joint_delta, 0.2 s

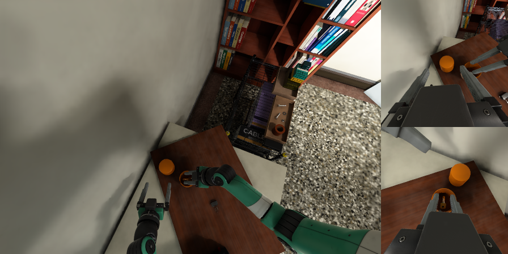R joints -10 -6 83 27 -53 -51, 303 -57 850, 36 43 -83, 76 -65 -1, 29. L joints -10 -11 100 26 -49 -38, 343 58 934, 57 -44 -69, -61 -79 0, 80. Torso joints 448. Base. Camera 245 -34 1659, 29 -22 -93, -60 -80 0

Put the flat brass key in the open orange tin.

R536460570613517412540 L499500500497501503500 B500500500
